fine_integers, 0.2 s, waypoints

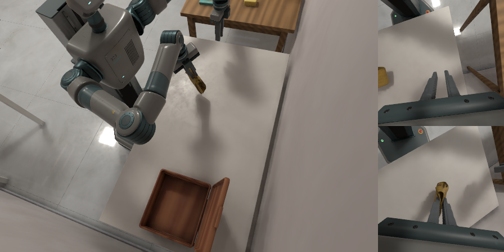R 451 83 166, 11 22 -97, 45 86 25, 9. L 434 369 134, 1 -7 -100, -9 99 -7, 24. Base. Camera 858 -447 1042, -30 31 -90, 85 51 -11
45089,8307,16609,7312,29732,3726,870,43405,36885,13405,-1372,31336,-1056,2397,0,0,0

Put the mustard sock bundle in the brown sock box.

46516,3049,17961,8445,29336,3523,486,43397,36908,13397,-1375,31336,-1045,2397,-4,7,0
